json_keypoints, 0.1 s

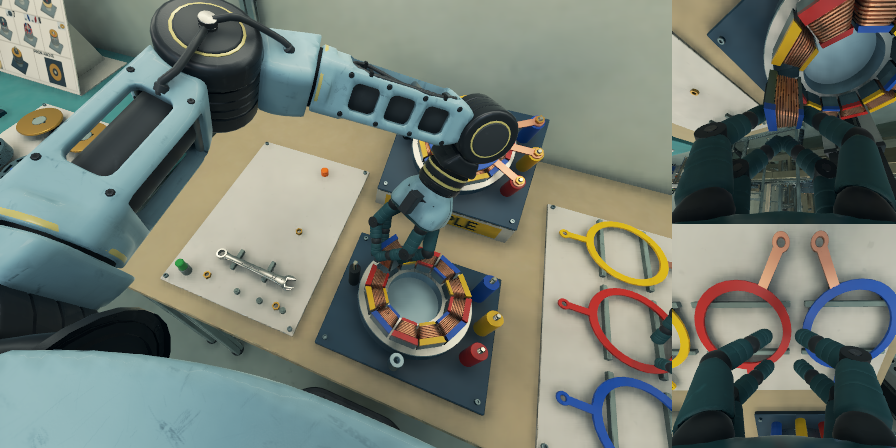R 388 -396 966, 0 0 -100, -100 0 0, 21, tips 19 -19 131, 19 19 131, -19 18 131, -19 -19 131. L 376 40 1002, -42 28 -86, -52 -85 -2, 26, tips 18 22 130, 19 -21 131, -19 -6 130, -19 3 131. Base. Camera 120 24 1446, 51 21 -83, 38 -93 0
{"right": {"points": [387.8, -395.7, 1085.9, 408.7, -395.8, 965.9, 367.4, -395.6, 965.8], "thumb": [18.6, -18.8, 131.3], "index": [18.6, 18.7, 130.7], "middle": [-18.6, 18.2, 131.2], "ring": [-18.6, -18.5, 131.2]}, "left": {"points": [426.9, 7.2, 1105.6, 364.2, 20.6, 1001.6, 388.3, 59.9, 1002.3], "thumb": [18.3, 21.7, 129.9], "index": [18.6, -20.6, 130.8], "middle": [-18.6, -6.2, 130.5], "ring": [-18.6, 3.2, 130.9]}, "base": [0.0, 0.0, 0.000]}

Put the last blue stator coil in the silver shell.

{"right": {"points": [387.6, -395.5, 1086.0, 408.5, -395.7, 966.1, 367.2, -395.5, 966.0], "thumb": [18.5, -17.9, 130.5], "index": [18.6, 18.5, 131.2], "middle": [-18.6, 18.2, 131.5], "ring": [-18.6, -19.1, 130.8]}, "left": {"points": [425.8, 6.2, 1102.3, 369.5, 25.6, 996.9, 385.8, 52.7, 997.9], "thumb": [18.3, -2.4, 119.9], "index": [19.6, 17.3, 107.9], "middle": [-18.6, 27.5, 104.5], "ring": [-18.6, -31.1, 102.8]}, "base": [-0.1, 0.0, 0.000]}
